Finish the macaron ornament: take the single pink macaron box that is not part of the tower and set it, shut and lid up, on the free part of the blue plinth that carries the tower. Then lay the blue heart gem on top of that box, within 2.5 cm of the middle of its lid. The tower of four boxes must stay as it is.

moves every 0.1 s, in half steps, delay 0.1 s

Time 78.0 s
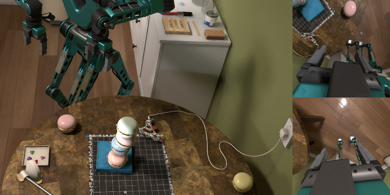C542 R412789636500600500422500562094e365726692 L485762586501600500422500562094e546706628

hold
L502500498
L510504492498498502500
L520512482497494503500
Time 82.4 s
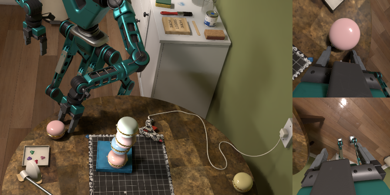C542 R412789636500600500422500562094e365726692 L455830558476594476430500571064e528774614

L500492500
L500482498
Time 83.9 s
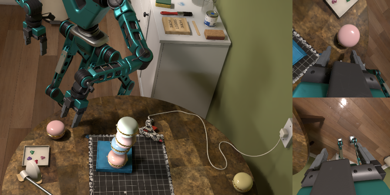C542 R412789636500600500422500562094e365726692 L459819555477594476430500571064e531769613

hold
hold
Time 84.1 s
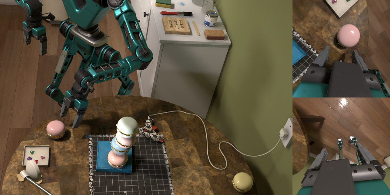C542 R412789636500600500422500562094e365726692 L459819555477594476430500571078e531769613

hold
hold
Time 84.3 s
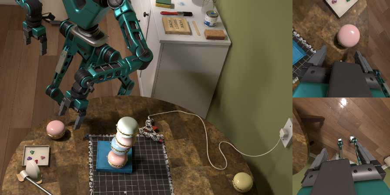C542 R412789636500600500422500562094e365726692 L459819555477594476430500571094e531769613

hold
L498500500
L493500496
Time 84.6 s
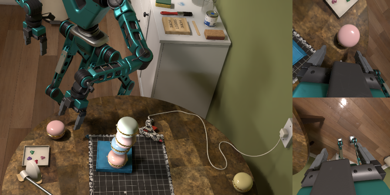C542 R412789636500600500422500562094e365726692 L459819555476594476430500571094e531769613

L483500492
L468502487
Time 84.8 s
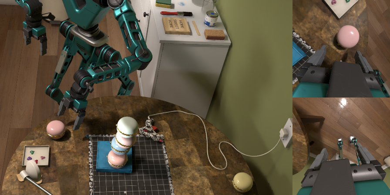C542 R412789636500600500422500562094e365726692 L458819554476594476430500571094e530770613

L457508480
L454520477
